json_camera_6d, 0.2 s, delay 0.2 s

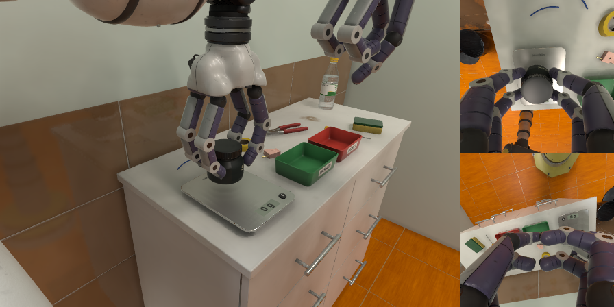R 258 -163 582, -2 89 46, -84 23 -49, 0, tips 0 0 235, 29 18 173, -29 17 173, -29 -18 173. L -10 7 634, -2 89 46, 73 -30 61, 55, tips 30 40 234, 29 -41 234, -29 -42 234, -29 39 234. Camera 1217, 2 -89 -46
{"right": {"position": [0.258, -0.163, 0.582], "rotation": [0.543, 0.395, -0.742, -0.840, 0.234, -0.490], "gripper": 0.000, "thumb": [0.000, 0.000, 0.235], "index": [0.029, 0.018, 0.173], "middle": [-0.029, 0.017, 0.173], "ring": [-0.029, -0.018, 0.173]}, "left": {"position": [-0.010, 0.007, 0.634], "rotation": [-0.680, -0.354, 0.642, 0.733, -0.300, 0.611], "gripper": 0.055, "thumb": [0.030, 0.040, 0.234], "index": [0.029, -0.041, 0.234], "middle": [-0.029, -0.042, 0.234], "ring": [-0.029, 0.039, 0.234]}}

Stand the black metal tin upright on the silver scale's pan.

{"right": {"position": [0.258, -0.163, 0.582], "rotation": [0.543, 0.395, -0.741, -0.840, 0.234, -0.490], "gripper": 0.000, "thumb": [0.000, 0.000, 0.235], "index": [0.029, 0.018, 0.173], "middle": [-0.029, 0.018, 0.173], "ring": [-0.029, -0.018, 0.173]}, "left": {"position": [0.010, 0.021, 0.634], "rotation": [-0.679, -0.347, 0.647, 0.734, -0.303, 0.608], "gripper": 0.040, "thumb": [0.030, 0.025, 0.230], "index": [0.029, -0.020, 0.229], "middle": [-0.029, -0.021, 0.229], "ring": [-0.029, 0.020, 0.228]}}
